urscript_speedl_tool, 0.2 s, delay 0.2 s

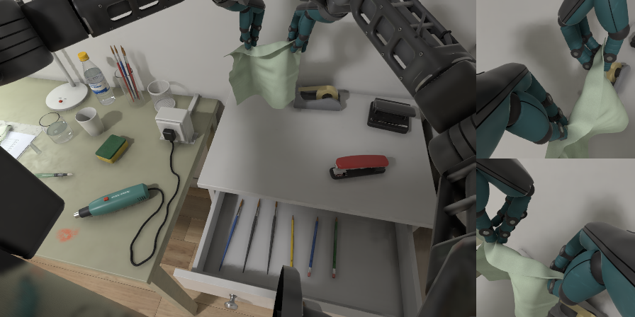R 114 400 625, -28 96 -2, -10 0 100, 0, tips 15 45 122, 21 55 125, 4 54 124, -12 51 122. L 11 393 650, -1 100 0, -64 -1 -77, 0, tips 15 -37 126, 21 -50 126, 4 -51 126, -13 -47 122. Base. Camera 1523, -4 80 59, 100 5 0

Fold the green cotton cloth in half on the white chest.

speedl(in_tool([-0.038, 0.023, 0.014, 0.00, 0.00, 0.00]), a=5) # right
rq_move(255) # right
set_thumb([0.000, 0.000, 0.000]) # right
set_index([0.000, 0.000, 0.000]) # right
set_middle([0.000, 0.000, 0.000]) # right
set_ring([0.000, 0.000, 0.000]) # right
speedl(in_tool([0.009, -0.039, 0.031, 0.00, 0.00, 0.00]), a=5) # left
rq_move(255) # left
set_thumb([0.000, 0.000, 0.000]) # left
set_index([0.000, 0.000, 0.000]) # left
set_middle([0.000, 0.000, 0.000]) # left
set_ring([0.000, 0.000, 0.000]) # left
set_base([0.000, 0.000, 0.00])
